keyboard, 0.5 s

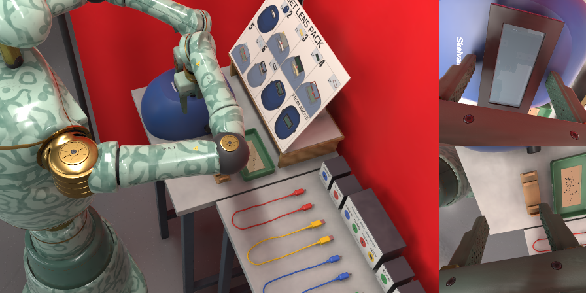R -16 1138 947, 0 100 0, 93 0 36, 61. L -28 1217 1121, 0 100 0, 93 0 36, 85. Base. Camera 2249, 3 81 58, 100 -4 0

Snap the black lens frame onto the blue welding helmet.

L> a14 r57 w1
